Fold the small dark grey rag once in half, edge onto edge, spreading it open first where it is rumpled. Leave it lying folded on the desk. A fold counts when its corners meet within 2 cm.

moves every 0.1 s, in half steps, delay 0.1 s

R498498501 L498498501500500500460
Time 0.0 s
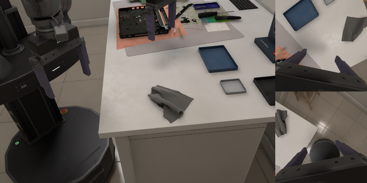C540 R450601379500600500433500426110e368510387 L518606455500600500433500426110e451511498

L501502484500500500460
L505508460500498500460
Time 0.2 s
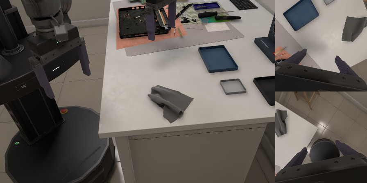C540 R450601379500600500433500426110e368510387 L518606454500600500433500425110e451511498

R497500499 L508514436
L510520417499498498460
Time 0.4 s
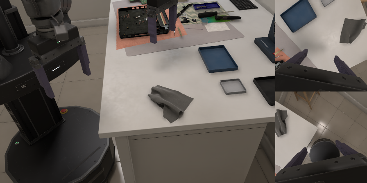C540 R450601379500600500433500426110e368510387 L519608449499600500434500425098e453512495

L512522407499498498460
L513522404499498498460
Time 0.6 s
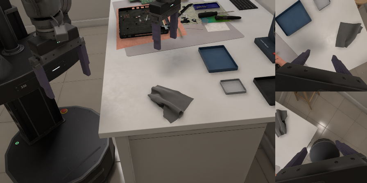C540 R450601379500600500433500426110e368510387 L521610439500600500434500425080e457514490

R498498501 L511522405499496498460
L511522405499496498466
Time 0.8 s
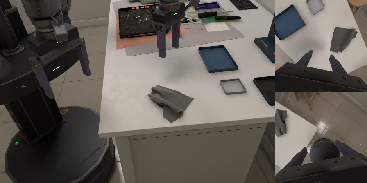C540 R450601379500600500433500426110e368510387 L523613428500600500435500424062e462518483

L512528407
L511538410499498498500
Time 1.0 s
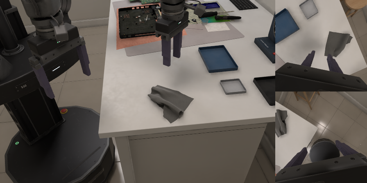C540 R450601379500600500433500426110e368510387 L524616418500600500436500423044e465522476

L510552421
L509566437497498499500
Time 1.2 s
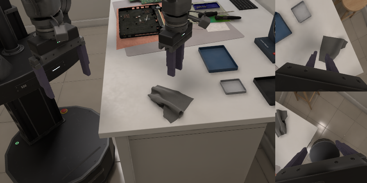C540 R450601379500600500433500426110e368510387 L525621408500600501437500422032e468528468

L506566459497498499500
L502556481
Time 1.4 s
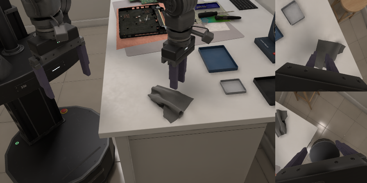C540 R450601379500600500433500426110e368510387 L526628402499600500437500422032e471534462

L500536496
L498514501
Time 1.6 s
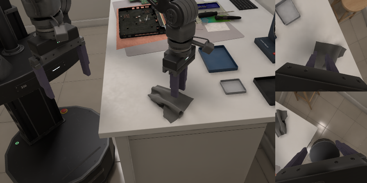C540 R450601379500600500433500426110e368510387 L527634400500600500438500422032e472538459

L498502501
hold
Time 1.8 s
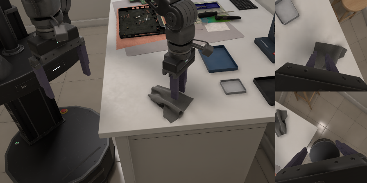C540 R450601379500600500433500426110e368510387 L527635400500600500438500422032e473538459

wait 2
L498496501
L498494501
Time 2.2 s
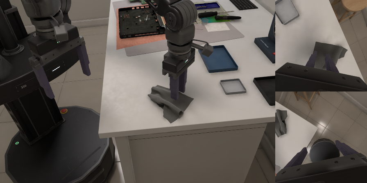C540 R450601379500600500433500426110e368510387 L527635400500600500438500422032e473538459

hold
hold
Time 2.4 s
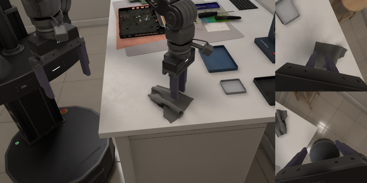C540 R450601379500600500433500426110e368510387 L527635400500600500438500422032e473538459

hold
L498502501
L498506501
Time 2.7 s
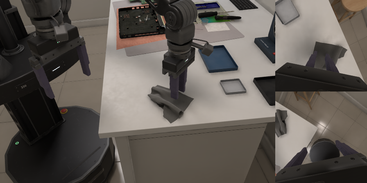C540 R450601379500600500433500426110e368510387 L527635400500600500438500422032e473538459

L498510501
L498510501
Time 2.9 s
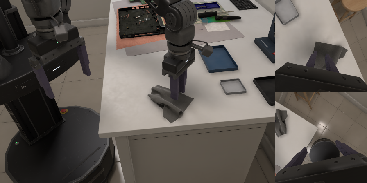C540 R450601379500600500433500426110e368510387 L527636400500600500438500422032e473538459

L498510501
L498510501
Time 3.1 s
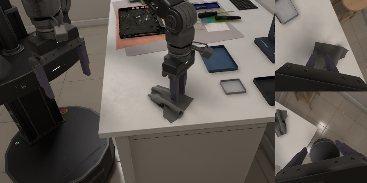C540 R450601379500600500433500426110e368510387 L527637400500600500438500422032e473539459

L498510501
L499508503
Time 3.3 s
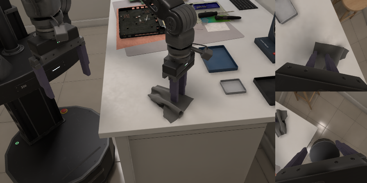C540 R450601379500600500433500426110e368510387 L527639400500600500438500422032e473539458

L499508503
L498510501
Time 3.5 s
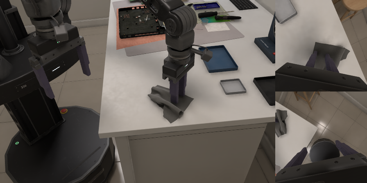C540 R450601379500600500433500426110e368510387 L527640400500600500438500422032e473540458

L498510501
L498498501
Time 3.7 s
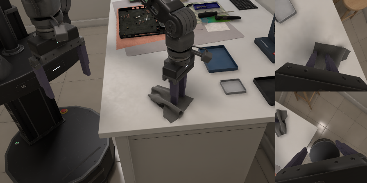C540 R450601379500600500433500426110e368510387 L527641400500600500438500422032e474540458

hold
hold
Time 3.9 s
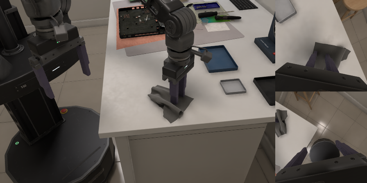C540 R450601379500600500433500426110e368510387 L527641400500600500438500422032e474540458

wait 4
L498500505500494500500
L498500514500484500500
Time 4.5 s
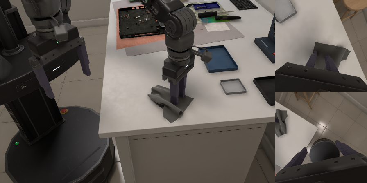C540 R450601379500600500433500426110e368510387 L527641400500600500438500422032e474540458

L495500522500476500500
L495500527500470500500
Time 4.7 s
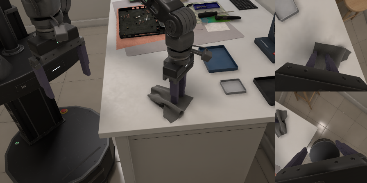C540 R450601379500600500433500426110e368510387 L527641401500600500442500418032e473539459

L496502529500468500500
L496502529500470500500
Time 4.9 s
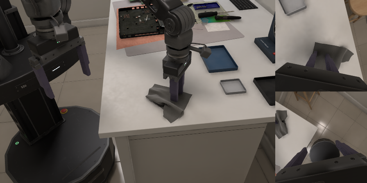C540 R450601379500600500433500426110e368510387 L526641404500600500452500412032e473537460

L495502530500470500500
L495502530500468500500
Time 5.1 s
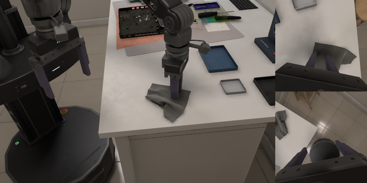C540 R449601379500600500433500426110e368510387 L526641407500600500462500407032e472535462

L495502530501468502500
L495502530501468502500
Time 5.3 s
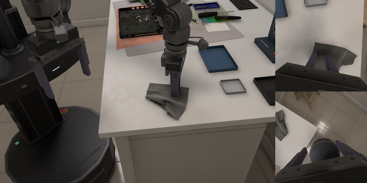C540 R450601379500600500433500426110e368510387 L526641410500600500474500403032e471533463

L495502527500472500500
L495502525500476500500
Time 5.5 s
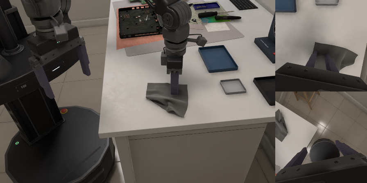C540 R450601379500600500433500426110e368510387 L526641413500600500486500401032e471532464

L495502518500482500500
hold
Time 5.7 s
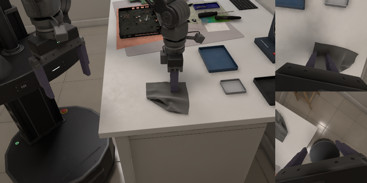C540 R450601379500600500433500426110e368510387 L525641416500600500496500400032e470531465

hold
R502500504500498500460
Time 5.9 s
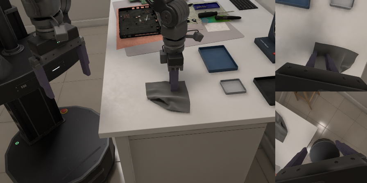C540 R450601379500600500433500426110e368510387 L525641417500600499499499400032e470530466

R521506519499492498460 L498492501501500502500
R543512537497486495460 L499482503502500504492
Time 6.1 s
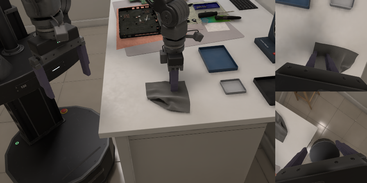C540 R450601379500600500434500425110e369510387 L525641417500600500499500400032e470530466

R562520552496478493500 L503476505500500504493
R573524562496472491500 L505474511497502508500
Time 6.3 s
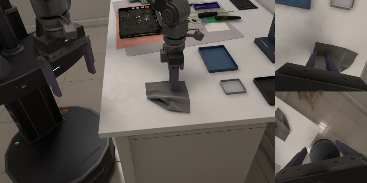C540 R455603383501600499438500422110e372511387 L525639417499600500499500400032e470530466

R579526565496472491460 L510480515497502513500
R580526567495472489460 L513488518497502517500
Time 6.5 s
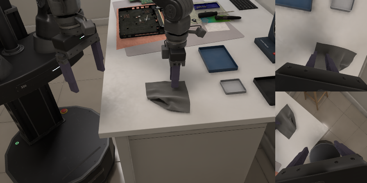C540 R463605389504600498446500416095e379513389 L526636418496600500499499400032e470530467

R579526565495470489460 L514496520498502519500
R580526567495470489460 L514500520498500519500
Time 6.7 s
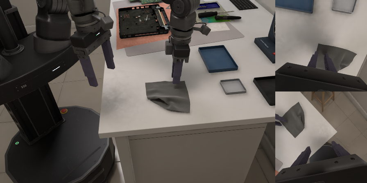C540 R472609397507600497456500410077e386516391 L528635420490599499498498400025e473533468

R580526567496472491460 L510506515499500516500
R579528565497472490466 L505510511499500512500
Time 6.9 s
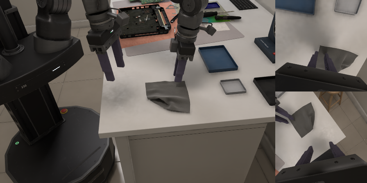C540 R481612404511599496466500406059e393520394 L529635422483598498498497400025e476537468

R579536564496470488500 L501506506
R574544559495470489500
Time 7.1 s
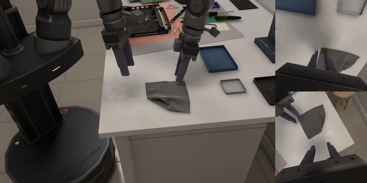C540 R490615412514599496476499403041e400525398 L530636424478597497498497400025e478540468

R561562550496474491500
R548576539497478490500
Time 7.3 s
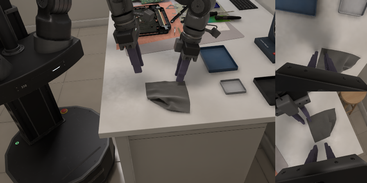C540 R498620419518598496488498401025e407530402 L530637424477597497498497400025e478541468

R527572522498486492500
R510556506
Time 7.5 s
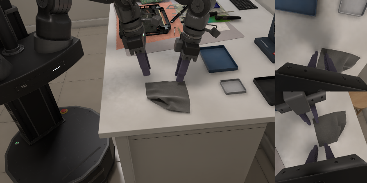C540 R504628423521598497496497400025e412536404 L531637424478597497498497400025e478541468

R500530500
hold
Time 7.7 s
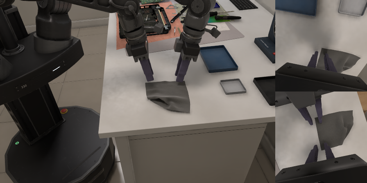C540 R505635424522597496499497400025e414539405 L531637424478597497498497400025e478541468

hold
R497498499
